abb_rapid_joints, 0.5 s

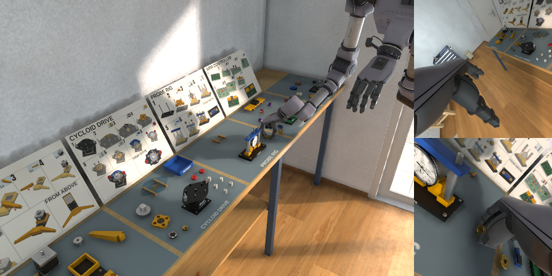R joints -12 7 74 -35 -56 92, 322 -424 16, 0 0 -100, 31 -95 0, 19, tips 14 29 125, 22 64 126, 5 64 125, -11 40 63, -27 37 56. L joints 26 -15 124 164 111 171, 510 96 453, 0 0 -100, -100 0 0, 96, tips 15 12 123, 26 -105 124, 5 -106 125, -16 -106 122, -40 -102 103. Torso joints 801. Base. Camera 1461 536 911, -52 -67 -52, -78 63 -3
T_ROB_R: MoveAbsJ [-12.1,7.4,74.2,-34.7,-56.3,92.5], vmax, fine, tool0;
T_ROB_R: g_MoveTo 19.5;
T_ROB_R: Set_thumb [14.4,29.3,124.7];
T_ROB_R: Set_index [21.9,63.8,126.1];
T_ROB_R: Set_middle [5.0,63.9,125.2];
T_ROB_R: Set_ring [-11.4,40.3,62.9];
T_ROB_R: Set_little [-27.1,37.4,56.4];
T_ROB_L: MoveAbsJ [25.6,-15.0,123.7,163.9,111.1,171.0], vmax, fine, tool0;
T_ROB_L: g_MoveTo 96.0;
T_ROB_L: Set_thumb [15.0,12.0,123.1];
T_ROB_L: Set_index [25.9,-105.4,124.4];
T_ROB_L: Set_middle [5.0,-106.2,125.3];
T_ROB_L: Set_ring [-16.1,-106.3,121.7];
T_ROB_L: Set_little [-39.7,-102.0,103.2];
Set_torso [801.2];
Set_base [0.0,0.0,0.0];

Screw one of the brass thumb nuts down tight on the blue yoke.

T_ROB_R: MoveAbsJ [-12.7,7.5,76.3,-34.0,-57.6,91.5], vmax, fine, tool0;
T_ROB_R: g_MoveTo 5.0;
T_ROB_R: Set_thumb [15.8,38.8,122.4];
T_ROB_R: Set_index [20.9,56.8,124.1];
T_ROB_R: Set_middle [5.0,60.7,124.1];
T_ROB_R: Set_ring [-11.5,41.3,57.4];
T_ROB_R: Set_little [-27.1,38.0,53.5];
